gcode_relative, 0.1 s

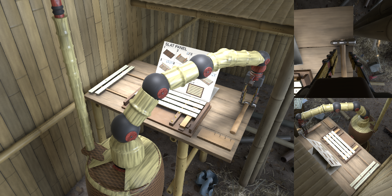R 720 -383 847, -1 1 -100, -2 -100 -1, 42. Base. Camera -522 -485 1713, 66 44 -61, 54 -84 -2

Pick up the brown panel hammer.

G91 G1 X0.6 Y-0.4 Z-9.9
